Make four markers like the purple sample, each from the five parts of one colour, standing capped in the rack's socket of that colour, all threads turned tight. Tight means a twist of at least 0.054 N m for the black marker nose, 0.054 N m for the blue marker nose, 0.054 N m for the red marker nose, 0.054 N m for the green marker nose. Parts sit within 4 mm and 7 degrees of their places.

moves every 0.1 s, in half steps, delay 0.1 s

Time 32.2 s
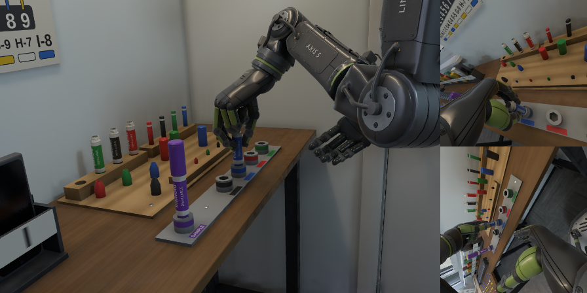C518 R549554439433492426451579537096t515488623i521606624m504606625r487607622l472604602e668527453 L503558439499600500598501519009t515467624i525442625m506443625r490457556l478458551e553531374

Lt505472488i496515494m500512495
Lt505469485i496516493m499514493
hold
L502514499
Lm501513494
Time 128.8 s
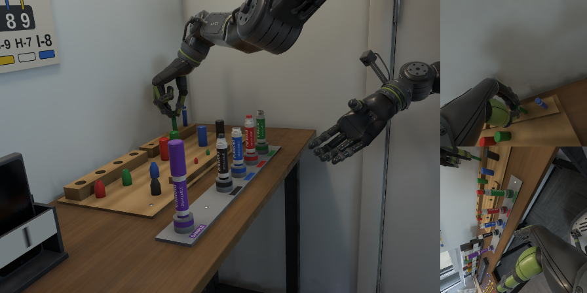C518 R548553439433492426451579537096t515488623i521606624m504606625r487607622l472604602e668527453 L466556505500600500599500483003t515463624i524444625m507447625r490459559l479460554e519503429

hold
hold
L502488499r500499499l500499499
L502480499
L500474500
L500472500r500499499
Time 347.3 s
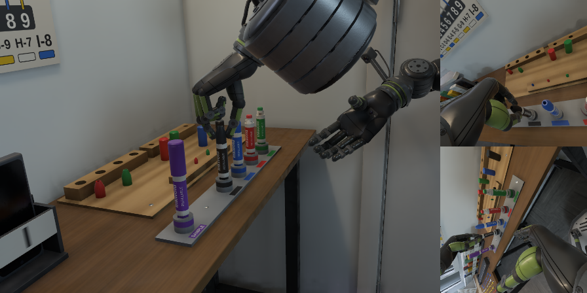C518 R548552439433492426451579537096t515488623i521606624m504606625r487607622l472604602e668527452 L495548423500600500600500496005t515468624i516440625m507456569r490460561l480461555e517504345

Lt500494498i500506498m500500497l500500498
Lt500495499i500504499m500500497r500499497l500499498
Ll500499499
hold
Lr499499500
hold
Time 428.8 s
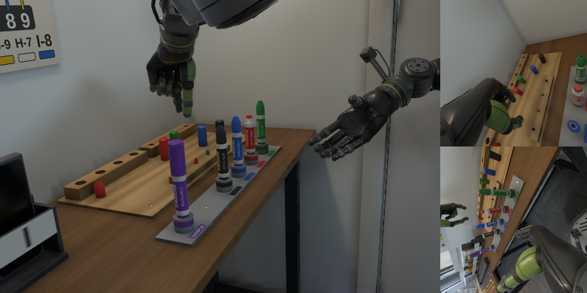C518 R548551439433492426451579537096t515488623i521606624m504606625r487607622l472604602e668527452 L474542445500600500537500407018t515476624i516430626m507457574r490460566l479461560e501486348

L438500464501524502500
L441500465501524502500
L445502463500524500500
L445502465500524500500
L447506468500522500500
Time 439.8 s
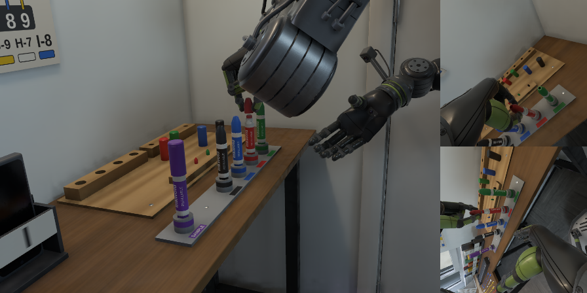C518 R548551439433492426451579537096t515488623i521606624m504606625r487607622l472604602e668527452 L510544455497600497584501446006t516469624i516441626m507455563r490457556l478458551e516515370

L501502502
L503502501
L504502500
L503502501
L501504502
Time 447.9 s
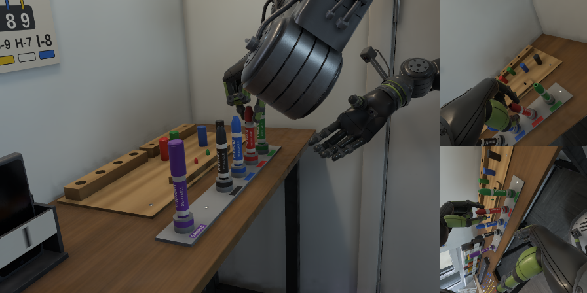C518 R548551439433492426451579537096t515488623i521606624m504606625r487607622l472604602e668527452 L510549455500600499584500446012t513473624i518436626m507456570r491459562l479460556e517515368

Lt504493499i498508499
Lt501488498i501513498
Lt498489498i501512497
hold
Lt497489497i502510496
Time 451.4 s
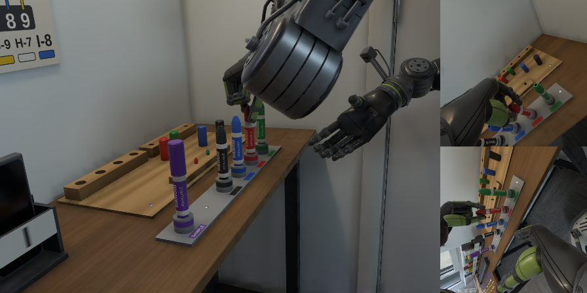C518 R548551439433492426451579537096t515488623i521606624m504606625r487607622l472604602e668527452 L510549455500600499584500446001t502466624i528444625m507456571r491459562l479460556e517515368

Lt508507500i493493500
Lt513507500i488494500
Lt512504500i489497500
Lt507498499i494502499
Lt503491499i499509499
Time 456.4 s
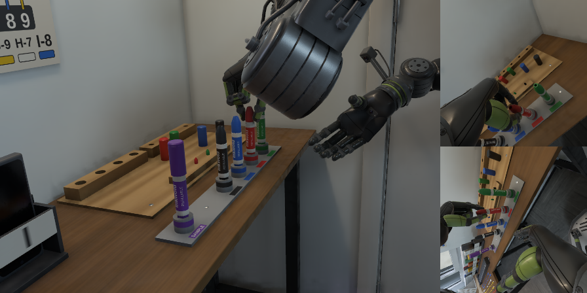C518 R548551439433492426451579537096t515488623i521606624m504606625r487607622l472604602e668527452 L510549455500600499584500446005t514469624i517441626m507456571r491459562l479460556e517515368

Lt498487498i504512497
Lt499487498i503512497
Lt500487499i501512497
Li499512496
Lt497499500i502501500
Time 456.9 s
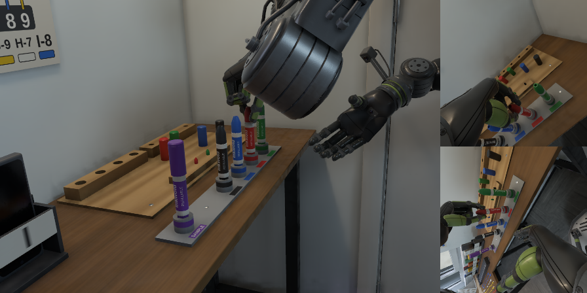C518 R548551439433492426451579537096t515488623i521606624m504606625r487607622l472604602e668527452 L510549455500600499584500446000t505464625i525445626m507456571r491459562l479460556e517515368

Lt496502500i504499500
Lt496503500i504498500
L500500500t500505500i500495500
Lt507507500i494493500
Lt512507500i488493500
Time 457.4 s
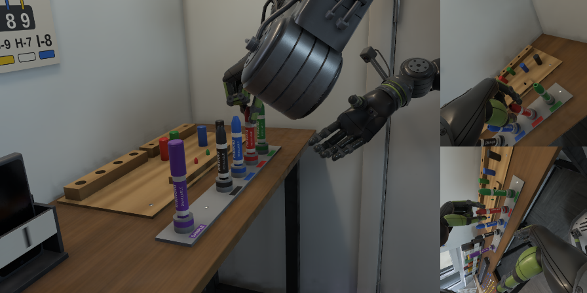C518 R548551439433492426451579537096t515488623i521606624m504606625r487607622l472604602e668527452 L510549455500600499584500446006t504469625i526440626m507456571r491459562l479460556e517515368

Lt513505500i489496500
Lt508499499i493501499
Lt504492498i498508498
Lt501487498i501513498
Lt498489498i502512498
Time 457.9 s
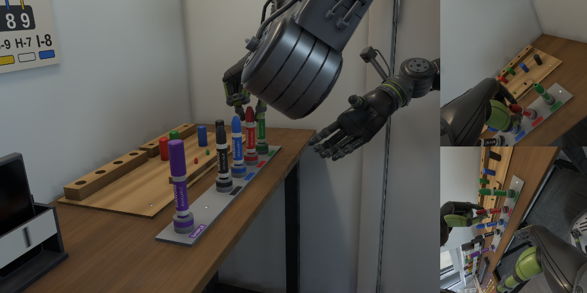C518 R548551439433492426451579537096t515488623i521606624m504606625r487607622l472604602e668527452 L510549455500600499584500446006t516469624i516440625m507456571r491459562l479460556e517515368

Lt498490498i502511497
Lt498490497
Lt498489497i503511496
Lt498488497i504511496
Lt497487497i504512496
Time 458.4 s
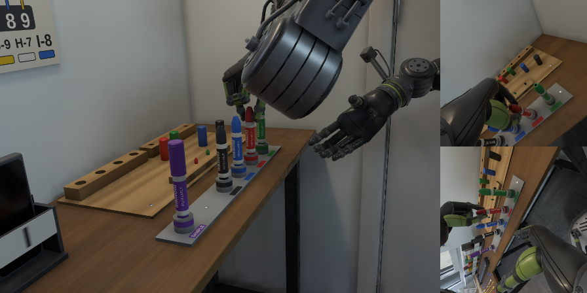C518 R548551439433492426451579537096t515488623i521606624m504606625r487607622l472604602e668527452 L510549455500600499584500446005t513469624i517441626m507456571r491459562l479460556e517515368

Lt498487498i503512497
Lt499487498i502512497
Lt501487498i501512496
Lt498498500i503503499
Lt496501500i503500500
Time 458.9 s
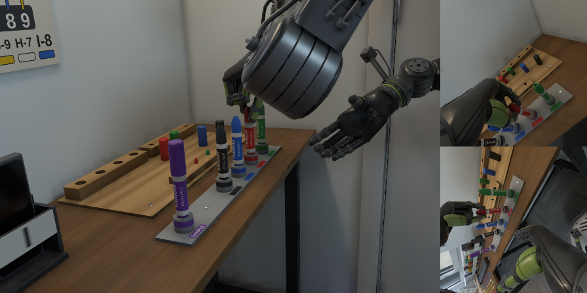C518 R548551439433492426451579537096t515488623i521606624m504606625r487607622l472604602e668527452 L510549455500600499584500446000t505464624i525445626m507456571r491459562l479460556e517515368

Lt496502500i504498500
Lt498503500i501496500
Lt504506500i496494500
Lt510507500i490493500
Lt514506500i488495500
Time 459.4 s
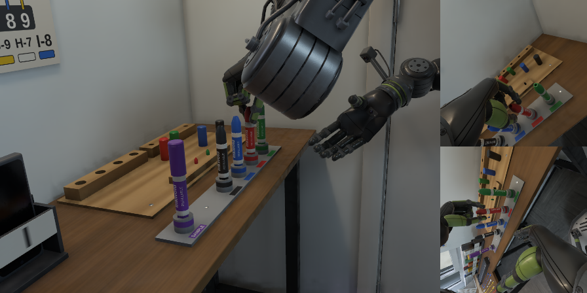C518 R548551439433492426451579537096t515488623i521606624m504606625r487607622l472604602e668527452 L510549455500600499584500446008t506470625i524439626m507456571r491459562l479460556e517515368

Lt511502500i492499500
Lt506495499i497505499
Lt501489498i500511498
Lt500487497i501512497
Lt498490498i502511497
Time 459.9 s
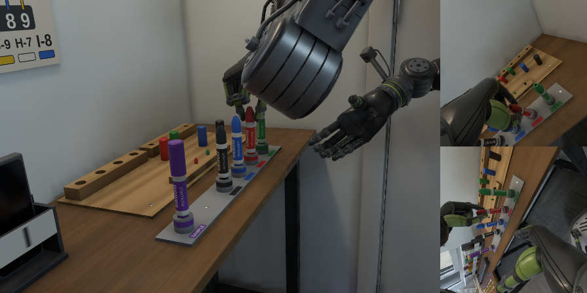C518 R548551439433492426451579537096t515488623i521606624m504606625r487607622l472604602e668527452 L510549455500600499584500446006t516469624i516440625m507456571r491459562l479460556e517515368

Lt498490498
Lt497490498i503511497
Lt497489498i503511497
Lt497488497i503512496
Lt498487497i503512496
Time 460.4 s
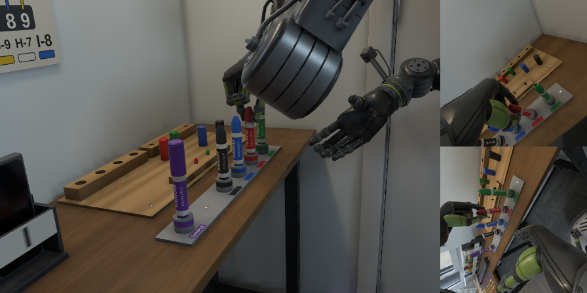C518 R548551439433492426451579537096t515488623i521606624m504606625r487607622l472604602e668527452 L510549455500600499584500446004t510468625i519442626m507456571r491459562l479460556e517515368

Lt499487498i502512497
Lt501487498i502512496
Li500512496
Lt497499500i503501500
Lt495502500i504498500
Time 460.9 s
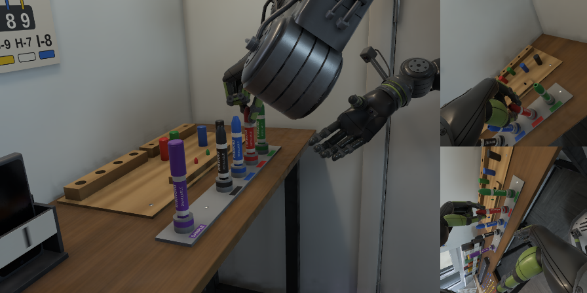C518 R548551439433492426451579537096t515488623i521606624m504606625r487607622l472604602e668527452 L510549455500600499584500446000t505464624i526445626m507456571r491459562l479460556e517515368

Lt496503500i503497500
Lt501506500i499495500
Lt508508500i492493500
Lt513507500i488494500
Lt512503500i489497500
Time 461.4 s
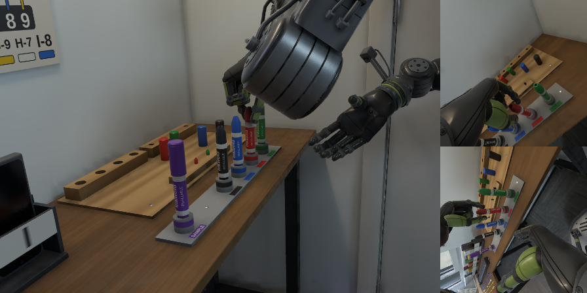C518 R548551439433492426451579537096t515488623i521606624m504606625r487607622l472604602e668527452 L510549455500600499584500446010t509472625i521437626m507456571r491459562l479460556e517515368

Lt508498499i495503499
Lt503491498i499509498
Lt501487498i502513498
Lt498489498i502511497
Li502511497
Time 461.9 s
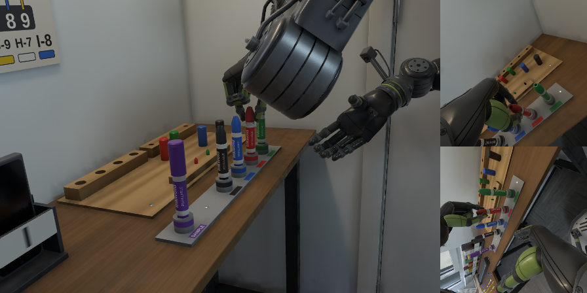C518 R548551439433492426451579537096t515488623i521606624m504606625r487607622l472604602e668527452 L510549455500600499584500446006t516469624i516440626m507456571r491459562l479460556e517515368

L503500501t497490497
Lt498489498i503511497
Lt498488498
Lt498487498i504512497
Lt498487497i503513496
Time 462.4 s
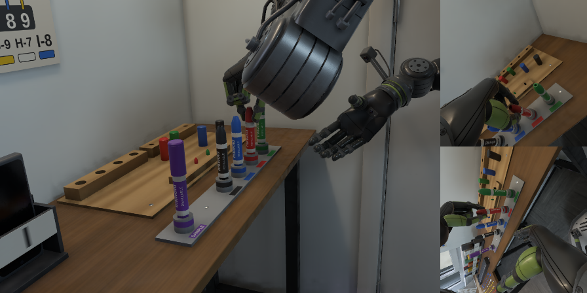C518 R548551439433492426451579537096t515488623i521606624m504606625r487607622l472604602e668527452 L510549455500600499584500446005t511468625i519441626m507456571r491459562l479460556e517515368

Lt499487498i502513496
hold
Lt498498500i503502499
Lt496501500i504499500
L500500500t496502500i505498500
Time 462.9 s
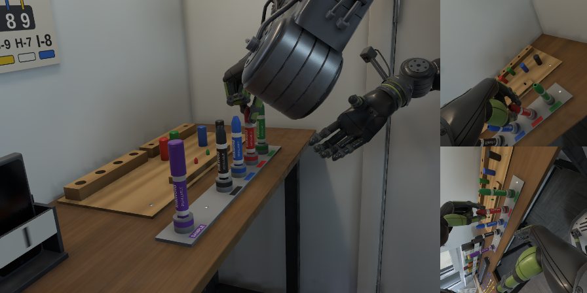C518 R548551439433492426451579537096t515488623i521606624m504606625r487607622l472604602e668527452 L510549455500600499584500446000t503465625i527445626m507456571r491459562l479460556e517516368

Lt499504500i501496500
Lt506507500i495494500
Lt512507500i489493500
Lt513506500i488495500
Lt509500500i492500500
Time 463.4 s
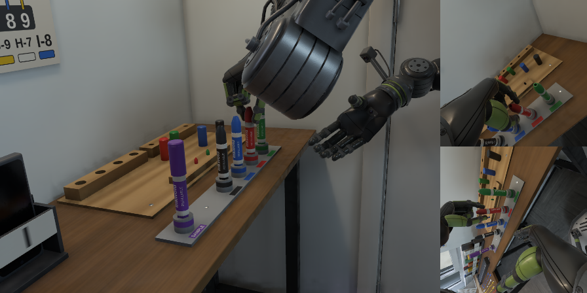C518 R548551439433492426451579537096t515488623i521606624m504606625r487607622l472604602e668527452 L510549455500600499584500446010t510472625i521437626m507456571r491459562l479460556e517515368

Lt504494499i497507499
Lt502488498i501512498
Lt501488497i502512497
Lt498490498i502511497
hold
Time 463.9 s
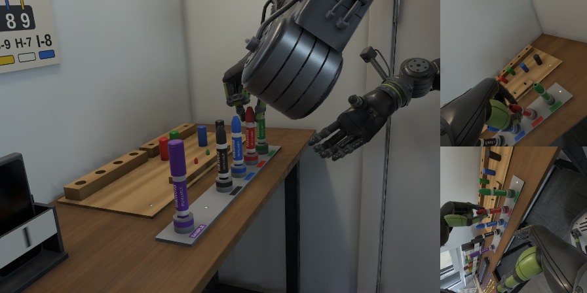C518 R548551439433492426451579537096t515488623i521606624m504606625r487607622l472604602e668527452 L510549455500600499584500446006t516469624i516441626m507456571r491459562l479460556e517515368

Lt497489497i503511496
Lt497488497
Lt497488497i504512496
Lt498487498i504512497
Lt499487498i503513497
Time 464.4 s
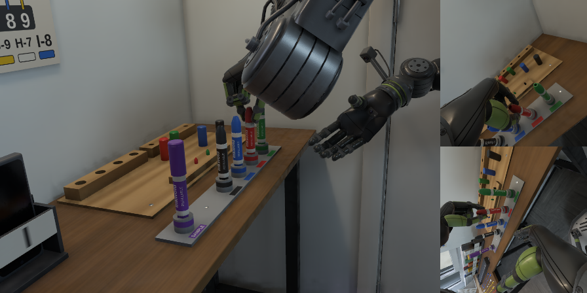C518 R548551439433492426451579537096t515488623i521606624m504606625r487607622l472604602e668527452 L510549455500600499584500446003t509467624i522442626m507456571r491459562l479460556e517515368

Lt501487498
Lt502488498i499512496
Lt496500500i503500499
Lt495502500i505498499
Lt497504500i502496500
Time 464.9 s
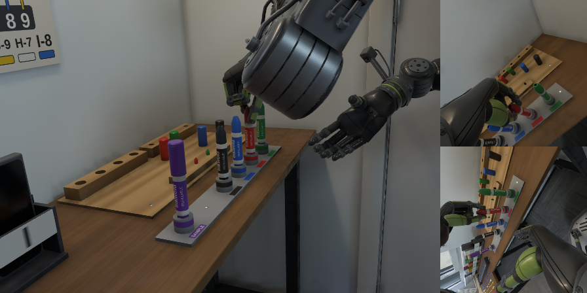C518 R548551439433492426451579537096t515488623i521606624m504606625r487607622l472604602e668527452 L510549455500600499584500446000t503464624i527445625m507456571r491459562l479460556e517515368

Lt503506500i498494500
Lt510507500i491493500
Lt514506500i488494500
Lt511503500i490498500
Lt506497499i495504499
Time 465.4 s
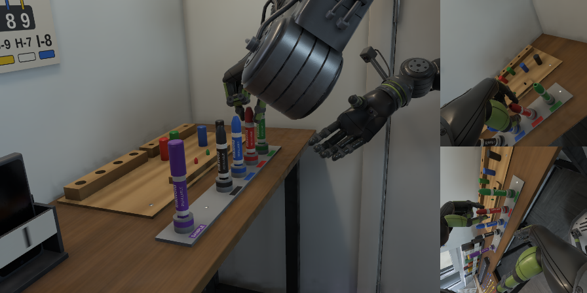C518 R548551439433492426451579537096t515488623i521606624m504606625r487607622l472604602e668527452 L510549455500600499584500446012t514473625i517436625m507456571r491459562l479460556e517515368

Lt502490498i500510498
Lt501487498i502513498
Lt498489498i502511498
hold
Lt497490497i502511496
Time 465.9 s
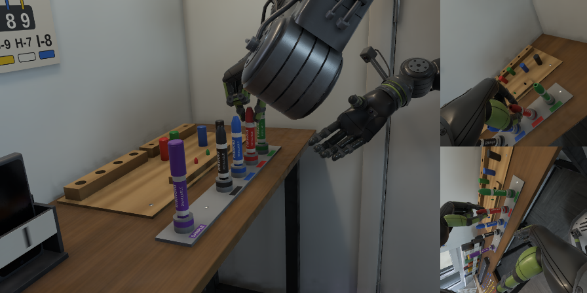C518 R548551439433492426451579537096t515488623i521606624m504606625r487607622l472604602e668527452 L510549455500600499584500446006t515469624i516441626m507456571r491459562l479460556e517515368

Lt497489497i503511496
Lt497488497i504512496
Lt498487498i504512497
Lt499487498i503512497
Lt500487498i501512496
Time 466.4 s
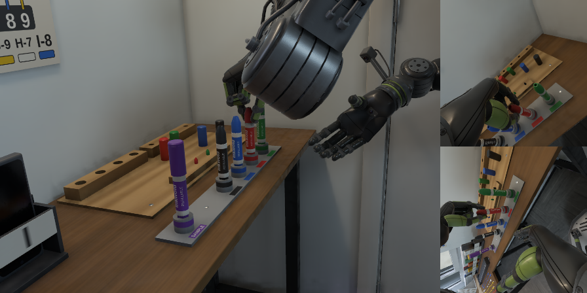C518 R548551439433492426451579537096t515488623i521606624m504606625r487607622l472604602e668527452 L510549455500600499584500446003t508467624i522443626m507456571r491459562l479460556e517515368

Li500512496
Lt497499500i502501500
Lt496502500i504499500
Lt496503500i503497500
Lt500505500i500495500
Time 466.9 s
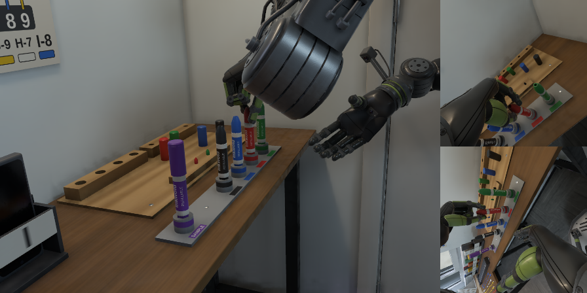C518 R548551439433492426451579537096t515488623i521606624m504606625r487607622l472604602e668527452 L510549455500600499584500446000t502465624i528445626m507456571r491459562l479460556e517515368

Lt507507500i494493500
Lt513507500i489494500
Lt513505500i489496500
Lt508499500i493501500
Lt503492499i498508499
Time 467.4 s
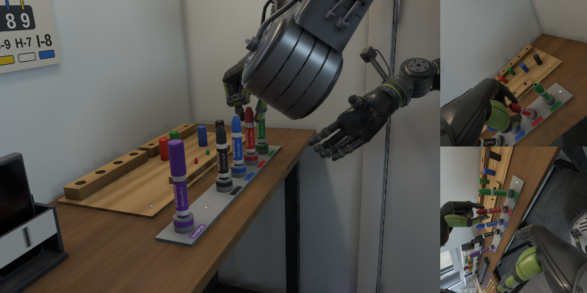C518 R548551439433492426451579537096t515488623i521606624m504606625r487607622l472604602e668527452 L510549455500600499584500446012t515473624i517437626m507456571r491459562l479460556e517515368

Lt501487498i501513498
Lt498489498i502512497
hold
Lt497490497i502511496
Lt498489497i503511496
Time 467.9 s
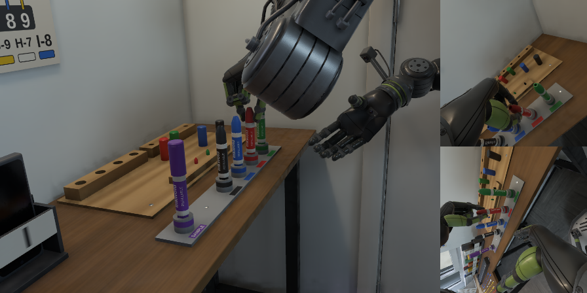C518 R548551439433492426451579537096t515488623i521606624m504606625r487607622l472604602e668527452 L510549455500600499584500446006t514469625i516441626m507456571r491459562l479460556e517515368

Lt498488497i504511496
Lt498487497
Lt499487498i503512497
Lt500487498
Lt501487498
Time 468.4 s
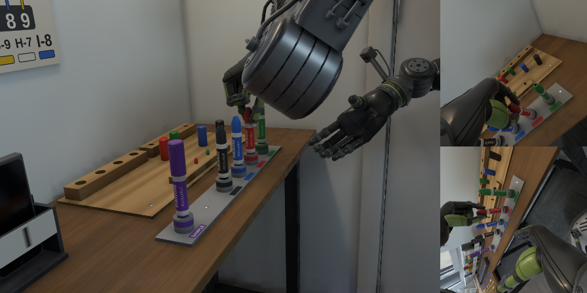C518 R548551439433492426451579537096t515488623i521606624m504606625r487607622l472604602e668527452 L510549455500600499584500446002t508466624i523443626m507456571r491459562l479460556e517515368

Lt497498500i502502499
Lt496500500i504500499
Lt495502500i505499500
Lt498503500i502497500
Lt504506500i496494500
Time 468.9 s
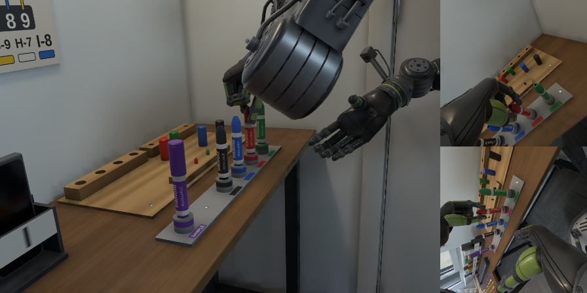C518 R548551439433492426451579537096t515488623i521606624m504606625r487607622l472604602e668527452 L510549455500600499584500446001t501466624i529444626m507456571r491459562l479460556e517515368

Lt511507500i490493500
Lt514506500i488494500
Lt510502500i491499500
Lt505495499i496505499
Lt502489498i501511498
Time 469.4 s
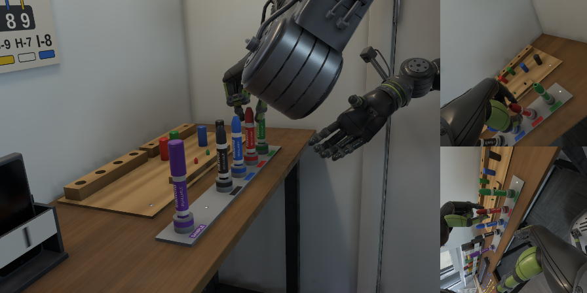C518 R548551439433492426451579537096t515488623i521606624m504606625r487607622l472604602e668527452 L510549455500600499584500446011t516473625i515437626m507456571r491459562l479460556e517515368

Lt501487497i502513497
Lt498490498
hold
Lt497490498i503511497
Lt498489497
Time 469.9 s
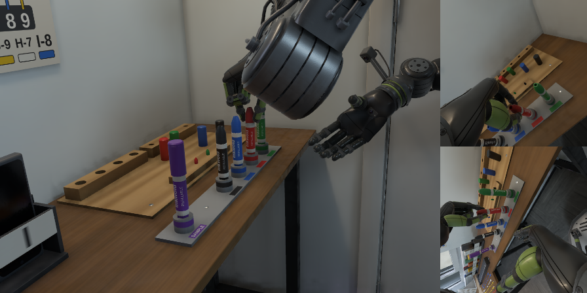C518 R548551439433492426451579537096t515488623i521606624m504606625r487607622l472604602e668527452 L510549455500600499584500446006t514469625i516441626m507456571r491459562l479460556e517515368

Lt497488497i504512496
Lt498487497i504512496
Lt498486498
Li501513496
Lt502488498
